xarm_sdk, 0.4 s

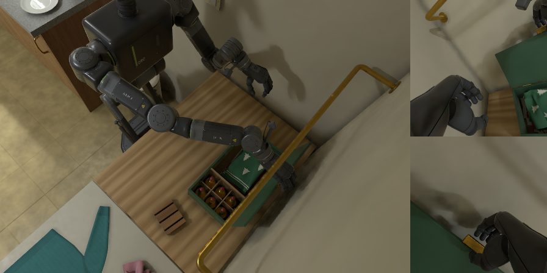R 771 -13 1095, 37 0 -93, 93 8 37, 29, tips 15 25 124, 21 69 125, 4 69 125, -13 70 122, -28 72 110. L 480 227 1094, 34 0 -94, -88 -34 -32, 30, tips 15 -24 124, 21 -69 126, 4 -69 125, -13 -70 122, -27 -71 110. Base. Camera 692 -449 2052, -23 35 -91, 75 66 7
right.set_servo_cartesian([771.5, -12.6, 1095.0, 158.3, 1.8, 93.9])
right.set_gripper_position(259)
right.move_thumb(14.6, 24.9, 124.3)
right.move_index(21.1, 69.2, 125.2)
right.move_middle(3.9, 69.1, 125.1)
right.move_ring(-12.6, 70.0, 121.8)
right.move_little(-27.9, 71.6, 109.6)
left.set_servo_cartesian([480.0, 227.0, 1094.3, -161.4, -6.9, -71.1])
left.set_gripper_position(264)
left.move_thumb(14.5, -24.5, 124.1)
left.move_index(20.8, -69.4, 125.5)
left.move_middle(4.0, -69.3, 125.0)
left.move_ring(-12.7, -69.6, 121.8)
left.move_little(-27.3, -71.4, 109.5)
base.move(0.0, 0.0, 0.0)

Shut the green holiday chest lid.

right.set_servo_cartesian([773.5, -12.4, 1090.3, 158.2, 1.8, 94.0])
right.set_gripper_position(253)
right.move_thumb(14.7, 26.3, 124.3)
right.move_index(21.1, 68.9, 125.2)
right.move_middle(3.9, 67.6, 125.1)
right.move_ring(-12.6, 68.5, 121.8)
right.move_little(-27.9, 70.2, 109.6)
left.set_servo_cartesian([480.1, 227.2, 1094.1, -161.4, -6.9, -71.1])
left.set_gripper_position(267)
left.move_thumb(14.7, -24.2, 124.2)
left.move_index(20.8, -69.5, 125.5)
left.move_ring(-12.6, -69.7, 121.8)
left.move_little(-27.3, -71.6, 109.5)
